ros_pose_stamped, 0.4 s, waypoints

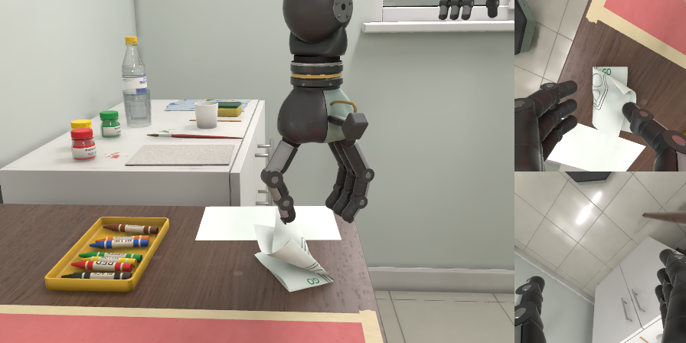R 557 51 1076, 0 0 -100, 0 100 0, 126, tips 0 -75 145, 23 74 147, 0 74 147, -23 74 147. L 433 631 853, -1 0 -100, 39 92 0, 51, tips 0 35 145, 23 -34 147, 0 -34 146, -23 -34 146. Camera 13 1084 1088, 73 -62 -29, -65 -76 -1
right_pose: {position: {x: 0.5572, y: 0.0514, z: 1.0760}, orientation: {x: 0.001, y: -1.000, z: 0.001, w: 0.001}}
right_gripper: {position: 0.1261}
right_thumb: {thumb_x: 0.0000, thumb_y: -0.0753, thumb_z: 0.1451}
right_index: {index_x: 0.0230, index_y: 0.0736, index_z: 0.1467}
right_middle: {middle_x: 0.0000, middle_y: 0.0736, middle_z: 0.1467}
right_ring: {ring_x: -0.0230, ring_y: 0.0736, ring_z: 0.1467}
left_pose: {position: {x: 0.4326, y: 0.6313, z: 0.8533}, orientation: {x: -0.198, y: -0.980, z: -0.001, w: 0.004}}
left_gripper: {position: 0.0512}
left_thumb: {thumb_x: 0.0000, thumb_y: 0.0349, thumb_z: 0.1453}
left_index: {index_x: 0.0230, index_y: -0.0342, index_z: 0.1466}
left_middle: {middle_x: 0.0000, middle_y: -0.0340, middle_z: 0.1465}
left_ring: {ring_x: -0.0230, ring_y: -0.0338, ring_z: 0.1464}

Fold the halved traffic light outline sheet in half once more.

right_pose: {position: {x: 0.5573, y: 0.0512, z: 1.0761}, orientation: {x: 0.000, y: -1.000, z: 0.001, w: 0.001}}
left_pose: {position: {x: 0.4388, y: 0.6499, z: 0.8506}, orientation: {x: -0.174, y: -0.985, z: -0.009, w: 0.005}}
left_gripper: {position: 0.0627}
left_thumb: {thumb_x: 0.0000, thumb_y: 0.0410, thumb_z: 0.1453}
left_index: {index_x: 0.0230, index_y: -0.0397, index_z: 0.1466}
left_middle: {middle_x: 0.0000, middle_y: -0.0399, middle_z: 0.1465}
left_ring: {ring_x: -0.0230, ring_y: -0.0396, ring_z: 0.1464}
